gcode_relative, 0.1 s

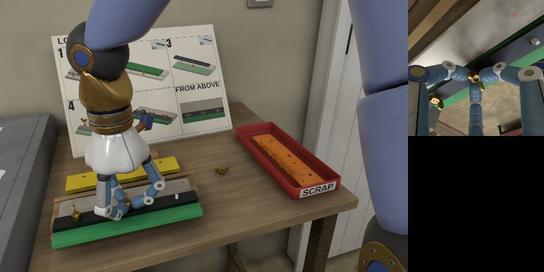R 445 63 52, 0 0 -100, -99 -11 0, 12, tips 0 -18 132, 11 7 132, -10 5 131. Base. Camera 57 170 381, 74 -49 -46, -57 -82 -2

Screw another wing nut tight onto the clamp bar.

G91 G1 X0.7 Y0.3 Z0.1 A0.0 B0.0 C-11.9 S0.0
